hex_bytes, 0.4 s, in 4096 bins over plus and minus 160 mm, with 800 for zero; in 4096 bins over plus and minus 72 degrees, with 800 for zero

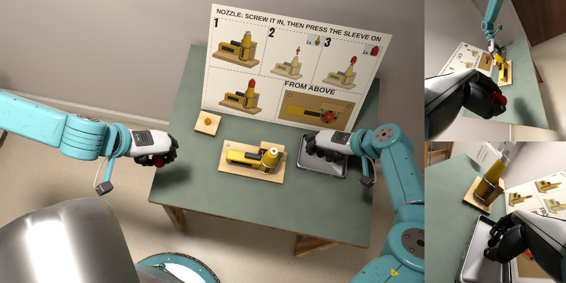R 294 951 329, 0 100 0, -84 0 54, 33, tips 15 23 124, 24 70 125, 6 71 125. L -117 796 264, 0 100 0, -93 0 -37, 19, tips 15 -29 124, 24 -63 125, 6 -62 125. Base. Camera 975, 0 93 36, 100 0 0

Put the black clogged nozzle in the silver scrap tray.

7FD7FA7B4800800800A478008008007F3805800800800800800800800800800800F42800800800800800800800800800800800800
